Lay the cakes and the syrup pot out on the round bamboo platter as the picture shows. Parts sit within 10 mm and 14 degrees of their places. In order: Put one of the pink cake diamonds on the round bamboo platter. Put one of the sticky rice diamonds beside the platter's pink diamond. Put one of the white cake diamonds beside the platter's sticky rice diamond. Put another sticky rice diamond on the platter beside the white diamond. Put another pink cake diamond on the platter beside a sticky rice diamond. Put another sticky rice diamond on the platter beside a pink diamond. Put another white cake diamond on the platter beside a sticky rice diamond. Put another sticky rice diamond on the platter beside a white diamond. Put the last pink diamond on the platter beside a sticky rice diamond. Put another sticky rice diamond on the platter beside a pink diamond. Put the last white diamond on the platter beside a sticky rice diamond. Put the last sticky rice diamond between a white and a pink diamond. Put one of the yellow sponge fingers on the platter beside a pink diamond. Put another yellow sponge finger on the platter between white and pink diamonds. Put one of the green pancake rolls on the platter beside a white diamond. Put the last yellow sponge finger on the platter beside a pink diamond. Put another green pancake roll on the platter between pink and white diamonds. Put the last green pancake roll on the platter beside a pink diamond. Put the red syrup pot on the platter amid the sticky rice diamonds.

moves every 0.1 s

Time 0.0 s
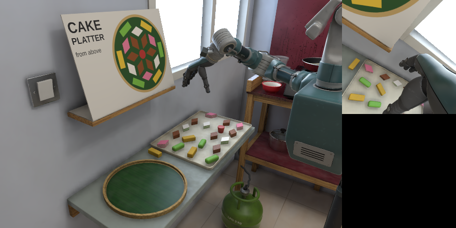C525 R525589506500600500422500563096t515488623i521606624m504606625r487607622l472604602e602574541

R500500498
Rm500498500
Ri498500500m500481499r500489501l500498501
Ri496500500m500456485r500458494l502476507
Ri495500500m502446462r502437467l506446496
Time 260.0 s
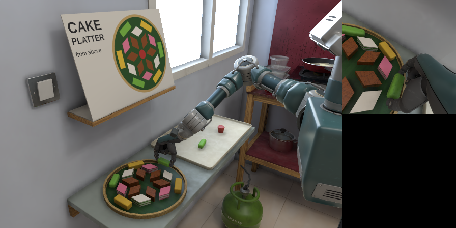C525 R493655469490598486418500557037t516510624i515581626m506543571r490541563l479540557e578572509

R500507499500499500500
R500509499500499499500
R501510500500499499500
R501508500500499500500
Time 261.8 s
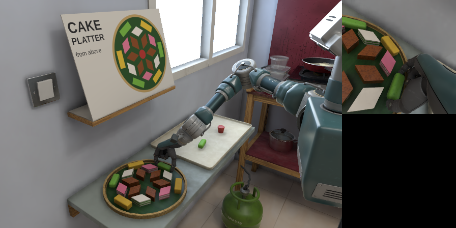C525 R494661470491598485417500555042t516507624i515584626m506543571r490541563l479540557e577575509

Rt499494500i500509500m500500502r500500502l500500502
Rm500500503
Rr500500502
hold
hold
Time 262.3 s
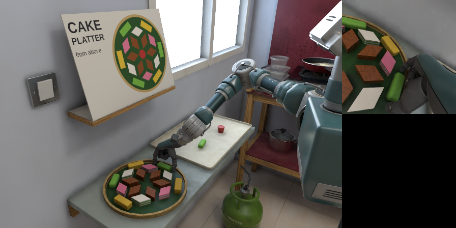C525 R494661470491598485417500555052t515501624i515593626m506543574r490541566l479540559e577575509

R502499498
R503499497
R502499497
R501498497
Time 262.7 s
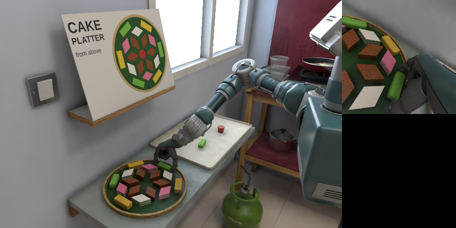C525 R494661469491598485417500556052t515501624i515593626m506543574r490541566l479540559e577575509

R501496497
R501492498
R501487498
R502484499e504489500
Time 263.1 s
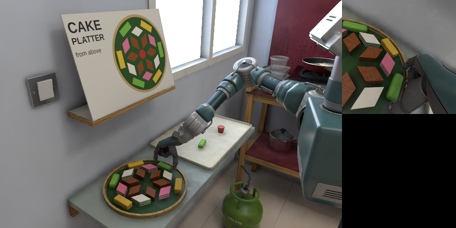C525 R494658469490598485417500556052t515501624i515593626m506543574r490541566l479540559e578574510

R504484503
R507487507
R511490512500504499500e517502507
R515493515500508499500e519508508
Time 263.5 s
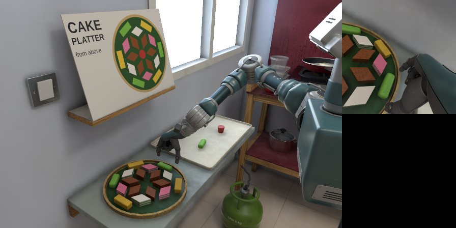C525 R498652473491599486419501559052t515501624i515593626m506543574r490541566l479540559e583571511

R517495517501512498500e517506507
R517497517501515498500
R517499517501517498500
R517499516501518498500
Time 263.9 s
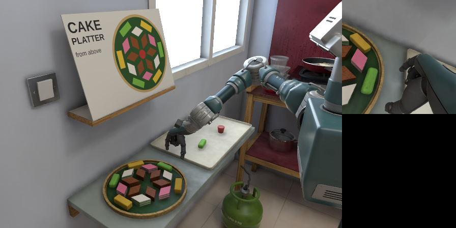C525 R505651481490599489435502576052t515501624i515593626m506543574r490541566l479540559e589573514

R516499514501518497500
R515499513501518497500
R514498513501518497500
R514498514501518497500
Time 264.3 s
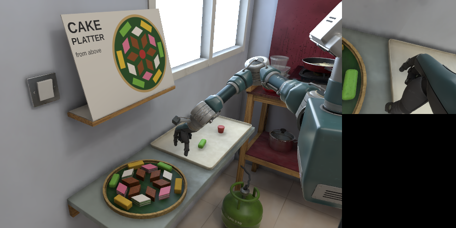C525 R510651487491599492454503589052t515501624i515593626m506543574r490541566l479540559e590573514

R514498514502518497500
R515499513501518497500e499497499
R514499512501518497500
R514499513501518497500
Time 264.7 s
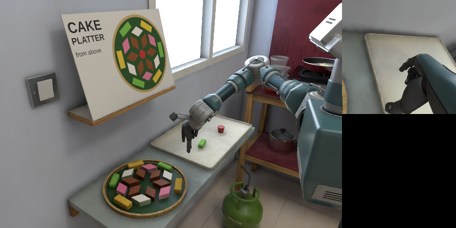C525 R516650494494600495480503598052t515501624i515593626m506543574r490541566l479540559e590572514

R514499514501519498500
R515500515501519498500
R516500516501518497500
R517500517501518497500
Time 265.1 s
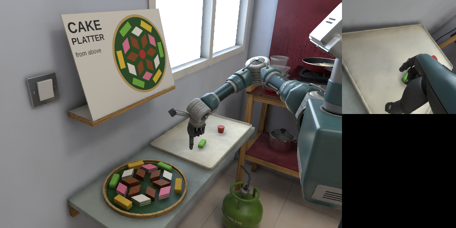C525 R523651502497600498511502599052t515501624i515593626m506543574r490541566l479540559e591573514

R517500517501518497500
R518501518501517497500
R520501520501514498500
R520501521501511498500
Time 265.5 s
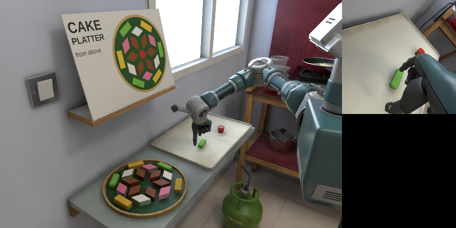C525 R531651511500600500534501594052t515501624i515593626m506543574r490541566l479540559e594574515

R519502518501506499500
R515504515
R510505510
R505505504e504499501
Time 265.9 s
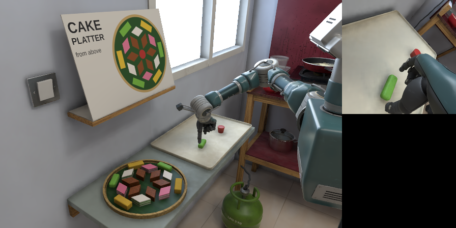C525 R536653517500600500537500593052t515501624i515593626m506543574r490541566l479540559e601576517

R501503500
hold
hold
hold
R501500499
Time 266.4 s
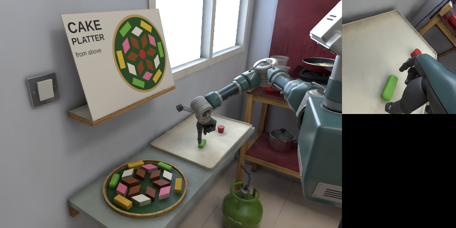C525 R536654517500600500537500593052t515501624i515593626m506543574r490541566l479540559e601575517

R501501499500501500500
R501504499
R500506499
R500509499
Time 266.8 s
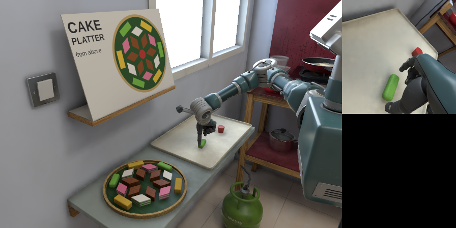C525 R536656518500600500538500592052t515501624i515593626m506543574r490541566l479540559e600576517

R501511498
R501510498
R501508499
R501505499
